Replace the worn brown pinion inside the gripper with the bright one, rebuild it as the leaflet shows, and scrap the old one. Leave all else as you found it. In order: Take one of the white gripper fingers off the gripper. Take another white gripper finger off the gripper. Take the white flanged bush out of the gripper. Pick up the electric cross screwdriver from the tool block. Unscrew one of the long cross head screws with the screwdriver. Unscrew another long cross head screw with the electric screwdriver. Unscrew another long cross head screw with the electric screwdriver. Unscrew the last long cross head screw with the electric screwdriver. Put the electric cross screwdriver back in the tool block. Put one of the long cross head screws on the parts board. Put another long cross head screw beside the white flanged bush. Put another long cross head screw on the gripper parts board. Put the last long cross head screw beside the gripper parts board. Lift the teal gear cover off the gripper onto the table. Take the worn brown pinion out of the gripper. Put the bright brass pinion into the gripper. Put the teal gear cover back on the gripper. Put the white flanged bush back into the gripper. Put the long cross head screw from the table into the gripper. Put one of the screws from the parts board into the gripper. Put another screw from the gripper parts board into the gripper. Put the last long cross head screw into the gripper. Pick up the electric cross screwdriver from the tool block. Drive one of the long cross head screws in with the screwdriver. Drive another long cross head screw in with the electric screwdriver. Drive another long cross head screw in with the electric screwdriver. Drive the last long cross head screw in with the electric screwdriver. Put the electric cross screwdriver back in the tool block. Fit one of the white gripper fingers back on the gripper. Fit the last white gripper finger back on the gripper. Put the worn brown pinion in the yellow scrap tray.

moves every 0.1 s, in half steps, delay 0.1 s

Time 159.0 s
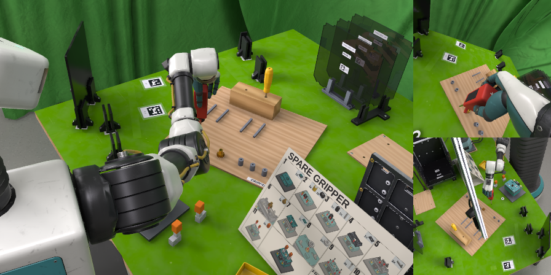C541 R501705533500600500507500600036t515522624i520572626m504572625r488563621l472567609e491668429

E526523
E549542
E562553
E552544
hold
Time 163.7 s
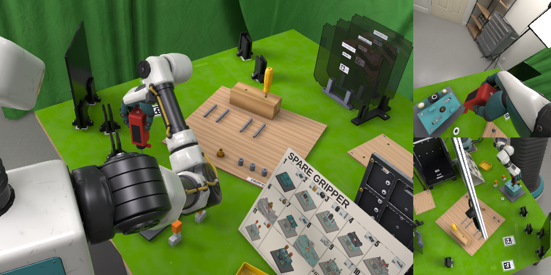C541 R458699493500600500406500533036t515522624i521572626m503572625r488564621l472567609e498681416

R498504499
hold
hold
hold
R496494495
R494494495
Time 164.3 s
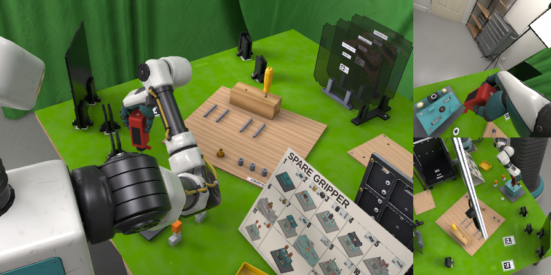C541 R458700493500600500406500533036t515522624i521572626m503572625r488564621l472567609e497682416

R493494496
R493494496
R494494495
R495494497
R497494497
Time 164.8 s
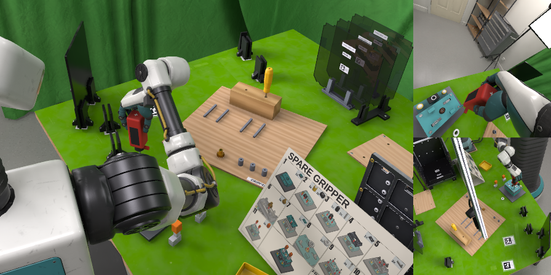C541 R457700492500600500406500533036t515522624i521572626m503572625r488564621l472567609e496683416

hold
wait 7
R499492496
hold
R499492498
hold
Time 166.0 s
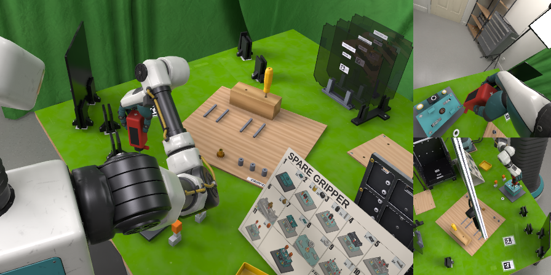C541 R457700492500600500406500533036t515522624i521572626m503572625r488564621l472567609e496683416

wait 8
Rt504540484i499476492m501487496r500496499
R499496496
R499498496
R499500496
Rt504540484r500498499
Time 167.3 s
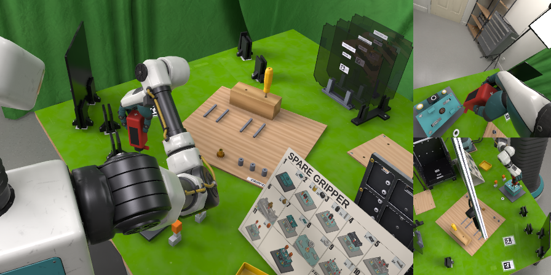C541 R457700492500600500406500533036t515522624i520572626m504572625r488563621l472567609e496683416

R499498496
R499498496
R499500496
hold
R498498499
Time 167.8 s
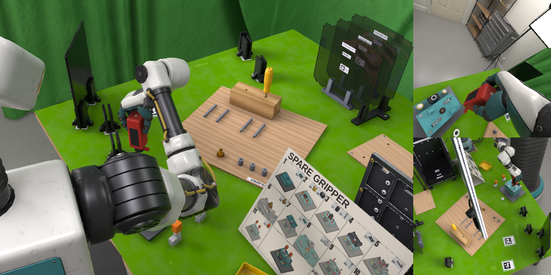C541 R457701492500600500406500533036t515522624i520572626m504572625r487563621l472567609e496683415

R498498499
R499498498
R499498496
R499498496
R499498496
